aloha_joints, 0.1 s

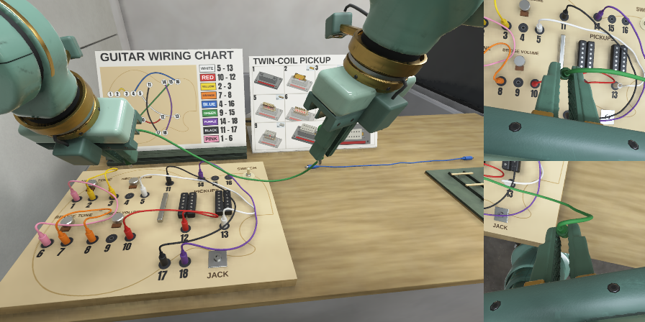R joints 148 55 -104 123 -103 103 -160, 438 -216 236, 32 7 -95, 24 -97 1, 10. L joints 126 32 -91 112 109 -93 94, 538 70 213, 55 -17 -82, -29 -96 0, 10. Torso joints 246. Base. Head -16 35. Camera 191 -23 417, 79 -22 -57, -27 -96 0
[2.191, 0.559, -1.583, 1.958, 1.909, -1.629, 1.648, 0.09, 2.588, 0.968, -1.819, 2.154, -1.794, 1.805, -2.789, 0.09, 0.246, 0.000, 0.000, 0.000, -0.277, 0.611]

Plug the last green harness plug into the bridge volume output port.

[2.192, 0.555, -1.584, 1.956, 1.909, -1.630, 1.649, 0.00, 2.588, 0.971, -1.820, 2.154, -1.794, 1.804, -2.791, 0.00, 0.246, 0.005, 0.039, -0.014, -0.277, 0.611]
